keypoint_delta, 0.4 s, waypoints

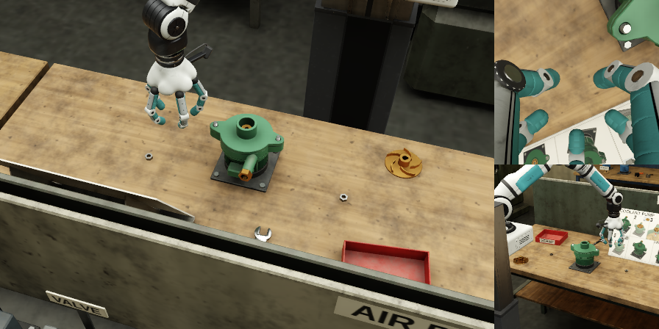R -155 916 936, -1 100 0, -21 0 -98, 63, tips 0 -40 147, 38 -12 147, 23 32 147, -23 32 146, -38 -12 147. Base. Camera 1090, 1 76 65, 100 -1 0

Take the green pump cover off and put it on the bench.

R641504487531500482472500519t500501500i500500500m500499500r500500500l500499500 B500500500
